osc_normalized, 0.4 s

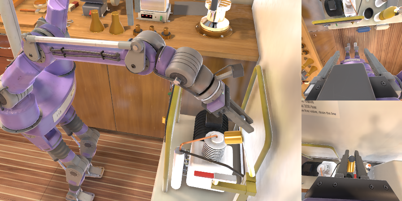R 778 -310 1157, 75 0 -66, 0 -100 0, 18. L 410 -29 1287, 0 0 -100, 0 -100 0, 80. Camera 622 -803 1677, -14 71 -69, 98 20 0

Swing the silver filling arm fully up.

[0.001, 0.000, 0.000, -0.004, 0.006, 0.000, -0.24, 0.000, 0.000, 0.000, 0.000, 0.000, 0.000, -1.00]
